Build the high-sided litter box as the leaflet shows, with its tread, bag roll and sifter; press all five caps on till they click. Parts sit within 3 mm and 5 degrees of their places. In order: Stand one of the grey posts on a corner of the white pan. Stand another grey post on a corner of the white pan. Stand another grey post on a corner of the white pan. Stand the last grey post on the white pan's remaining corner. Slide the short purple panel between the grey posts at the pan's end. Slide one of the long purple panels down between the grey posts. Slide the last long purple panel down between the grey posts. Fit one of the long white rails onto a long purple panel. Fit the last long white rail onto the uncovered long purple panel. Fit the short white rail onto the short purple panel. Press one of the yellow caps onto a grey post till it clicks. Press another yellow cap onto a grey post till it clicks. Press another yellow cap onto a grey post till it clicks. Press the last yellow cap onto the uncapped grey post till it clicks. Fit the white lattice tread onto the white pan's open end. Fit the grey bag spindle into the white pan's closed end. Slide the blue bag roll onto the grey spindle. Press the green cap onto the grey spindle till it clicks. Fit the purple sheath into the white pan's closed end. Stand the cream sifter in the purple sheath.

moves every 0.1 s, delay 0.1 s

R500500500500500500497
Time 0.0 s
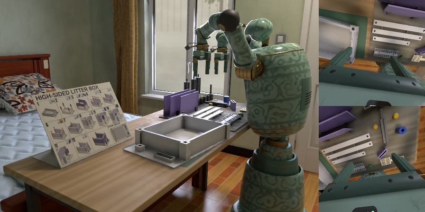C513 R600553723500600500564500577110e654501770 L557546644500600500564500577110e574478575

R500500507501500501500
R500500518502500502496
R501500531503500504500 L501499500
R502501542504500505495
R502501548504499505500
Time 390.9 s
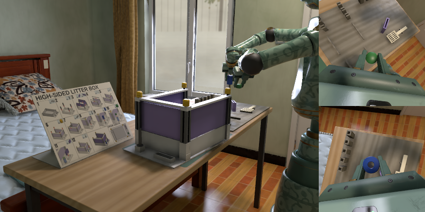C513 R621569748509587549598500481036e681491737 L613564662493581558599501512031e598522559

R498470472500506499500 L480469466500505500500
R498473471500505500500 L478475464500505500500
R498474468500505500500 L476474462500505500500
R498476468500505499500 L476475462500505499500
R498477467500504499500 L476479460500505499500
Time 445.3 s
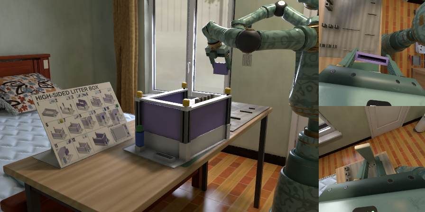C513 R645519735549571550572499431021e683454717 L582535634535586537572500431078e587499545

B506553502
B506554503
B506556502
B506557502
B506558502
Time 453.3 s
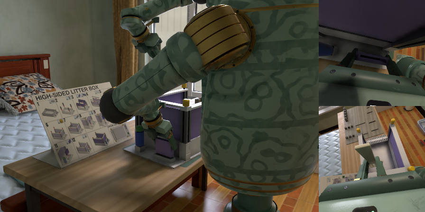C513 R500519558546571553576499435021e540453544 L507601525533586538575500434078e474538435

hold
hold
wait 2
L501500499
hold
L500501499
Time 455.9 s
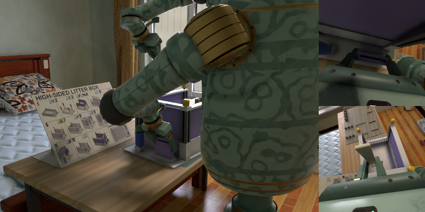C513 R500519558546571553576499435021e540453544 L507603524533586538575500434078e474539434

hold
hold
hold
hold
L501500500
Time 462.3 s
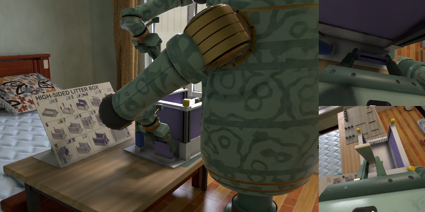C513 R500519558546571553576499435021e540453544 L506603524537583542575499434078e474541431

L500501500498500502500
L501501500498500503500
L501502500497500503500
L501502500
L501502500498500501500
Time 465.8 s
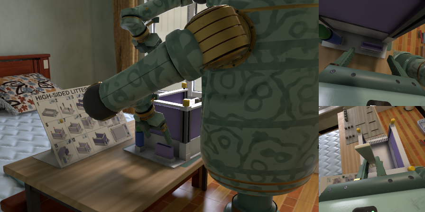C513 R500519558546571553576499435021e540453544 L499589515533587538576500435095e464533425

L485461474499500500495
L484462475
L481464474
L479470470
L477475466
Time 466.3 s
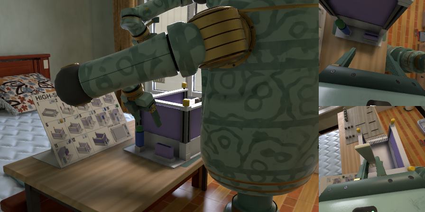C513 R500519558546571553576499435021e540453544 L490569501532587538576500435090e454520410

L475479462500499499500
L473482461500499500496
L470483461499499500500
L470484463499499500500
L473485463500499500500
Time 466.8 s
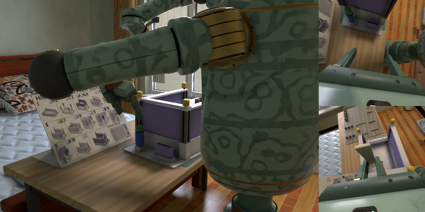C513 R500519558546571553576499435021e540453544 L475557481532587538577500436086e451512388

L475485462500499500500
L474484461500499500500
R500499498 L472484461500498500497
R499500488 L471484461499498500507
R498501476 L471483461499499500505
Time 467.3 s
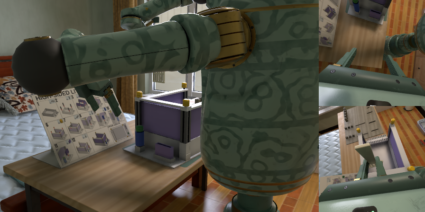C513 R500519558546571553576499435021e540453544 L460549460530587540579501439086e455506367

R498502463 L470484461500499500500
R498504454 L470485460
R498506451 L474487463500499500500
R498509453 L478488468500498500500
R499516459 L483490475
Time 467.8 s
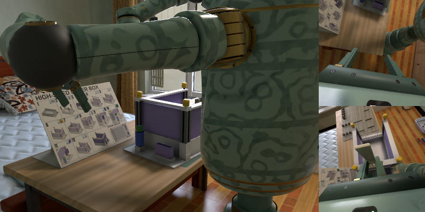C513 R498521538546571554576500435021e534454536 L444541440529587541580501440081e462501354

R500524466 L489492482499499500503
R504535477e483528500 L494496491
R508544486500500500500e485535507 L498498498500500500496
R510549492
R511548495
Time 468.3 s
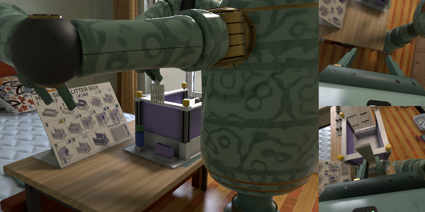C513 R499534522547570554576499435021e524466533 L438537431529587541581501442084e464500350

R511547499
R510546502
R507543505
R504538506
R502529505
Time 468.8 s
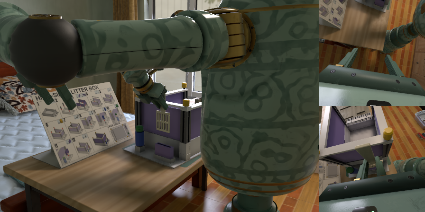C513 R504563521547570554576499435021e520485536 L439537432529587541581501442080e464500350

R502520502
R501510500
R500503500
hold
hold
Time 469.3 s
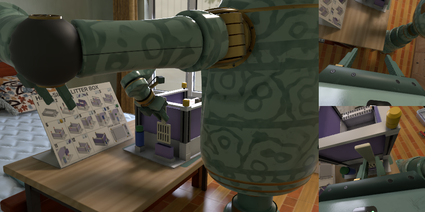C513 R505573523546571554576499435021e520492536 L439537432529587541581501442080e464500350

R501501500
R501503500
R501503501
R502503501
R502503500
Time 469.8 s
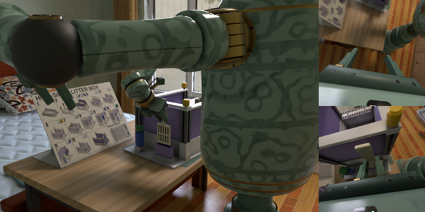C513 R505574523546570554576499435021e520493536 L439537432529587541581501442080e464500350

R501503500
hold
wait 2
R501500499
hold
R501501499
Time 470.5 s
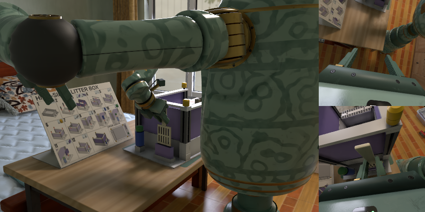C513 R506575523546571554576499435021e520494537 L439537432529587541581501442080e464500350

hold
R500501500
R500502500
R500503500
R500503499
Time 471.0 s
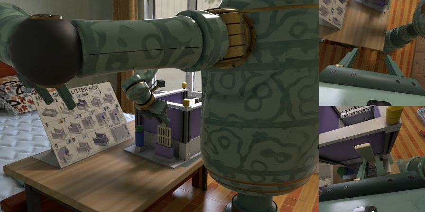C513 R506576523546570554576499435021e520494536 L439537432529587541581501442080e464500350

R501504499
R501504500e501507502
R501504501
R501504501
R501504500
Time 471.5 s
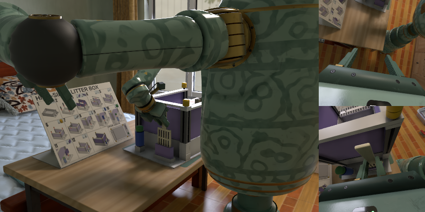C513 R506578523546571554576499435021e520497537 L439537432529587541581501442080e464500350

R501504500
R501504500
R500504500
R500504499
R500503499
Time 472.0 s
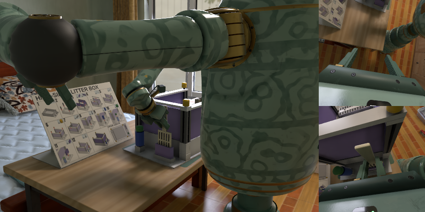C513 R506581523547570554576499435021e520499536 L439537432529587541581501442080e464500350

R500503500
R501504500
R501505499
R501504499
R501504500
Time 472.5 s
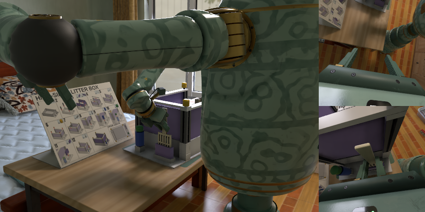C513 R506583522546570554576499435021e519501536 L439537432529587541581501442080e464500350

R500504500
R500504500
R501504500
R501504500
R500504500
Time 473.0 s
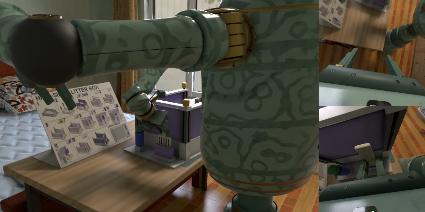C513 R506586522546570554576499435021e519503535 L438537432529587541581501442080e464500350

R500504500
R501504500
R501504500
R500504500
R500504499
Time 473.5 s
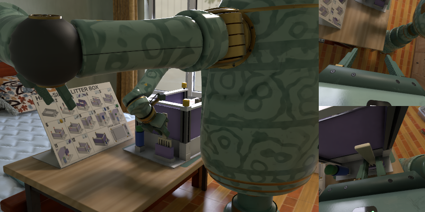C513 R506588523546570554576499435021e519504535 L439537432529587541581501442080e464500350

R501504499
R501503500
R500500500
hold
hold
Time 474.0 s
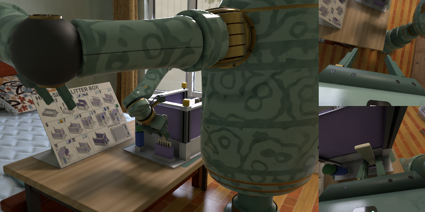C513 R506590522547570554576499435021e519506534 L439537432529587541581501442080e464500350

hold
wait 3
R501500501
R500499502
R500499502
R500499502
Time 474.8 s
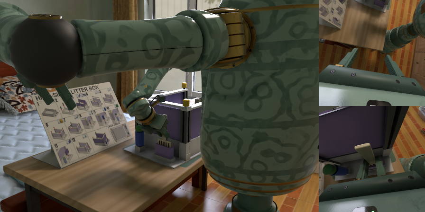C513 R506590523546571554576499435021e519505534 L439537432529587541581501442080e464500350

hold
hold
R500500500
hold
hold
R501500500
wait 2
R500500500
R500500500500500500514
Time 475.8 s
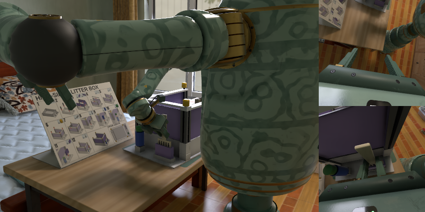C513 R506590523546571554576499435021e519505535 L439537432529587541581501442080e464500350

R500500500500500500509
hold
hold
R501499499500500500516
hold
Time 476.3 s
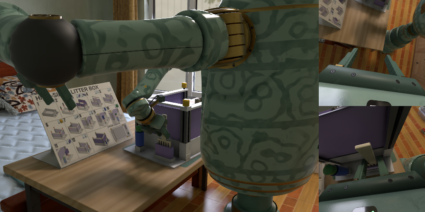C513 R506590523546570554576499435030e519505534 L439537432529587541581501442080e464500350

R500500500
hold
hold
hold
R497494495
R493487490500500500503
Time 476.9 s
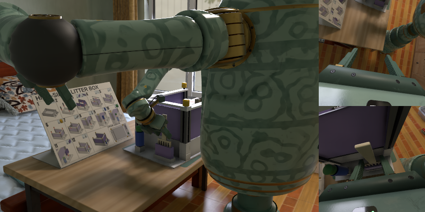C513 R506590523547570554576499435046e519506534 L439537432529587541581501442080e464500350

R489482485
R486479482
R485476482
R486474484500500500507
R488472485
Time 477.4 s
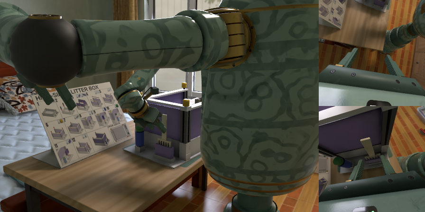C513 R499580515546570554576499435049e516499527 L438537432529587541581501442080e464500350

R490471486500500500504
R490470487
R489469487500500500505
R488469487
R489471486500500500503
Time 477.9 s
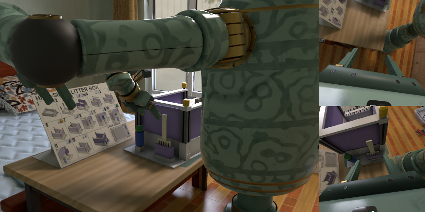C513 R492564508546571553576499435065e514488520 L439537432529587541581501442080e464500350

R490474487
R491477490
R493482492
R496487494
R499493497
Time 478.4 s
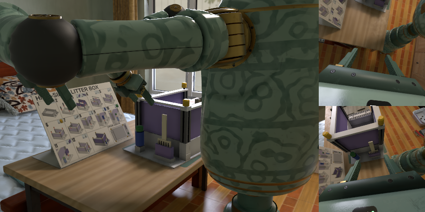C513 R487550501546571553576499435068e513480511 L439537432529587541581501442080e464500350

R500497499500501500505
hold
R501500500501500500497
hold
hold
